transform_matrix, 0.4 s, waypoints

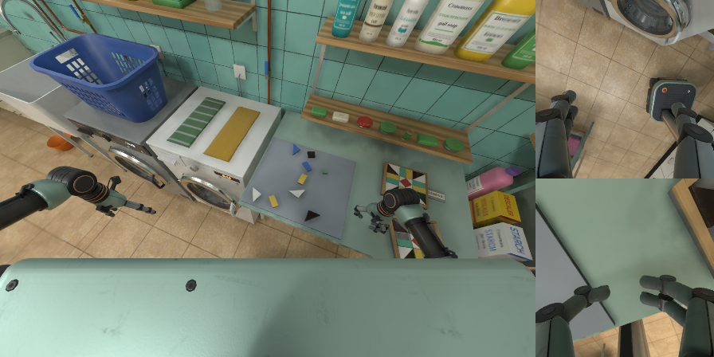R 340 -416 48, -1 0 -100, -69 -72 0, 35, tips 0 -27 129, 12 26 130, -12 26 130. L 346 511 157, 0 0 -100, 0 -100 0, 126, tips 0 75 145, 12 -74 147, -12 -74 147. Base. Camera 119 1 801, 50 0 -87, 0 -100 0
right matrix: 0.719 -0.695 -0.005 0.340 -0.695 -0.719 0.002 -0.416 -0.005 0.002 -1.000 0.048; gripper: 0.035; thumb: 0.000 -0.027 0.129; index: 0.012 0.026 0.130; middle: -0.012 0.026 0.130
left matrix: 1.000 -0.001 -0.002 0.346 -0.001 -1.000 -0.001 0.511 -0.002 0.001 -1.000 0.157; gripper: 0.126; thumb: 0.000 0.075 0.145; index: 0.012 -0.074 0.147; middle: -0.012 -0.074 0.147
base: 0.000 0.000 0.000

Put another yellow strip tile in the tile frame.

right matrix: 0.801 -0.599 -0.001 0.456 -0.599 -0.801 0.001 -0.291 -0.002 0.000 -1.000 0.045; thumb: 0.000 -0.026 0.129
left matrix: 1.000 -0.001 -0.002 0.346 -0.001 -1.000 -0.002 0.512 -0.002 0.002 -1.000 0.157
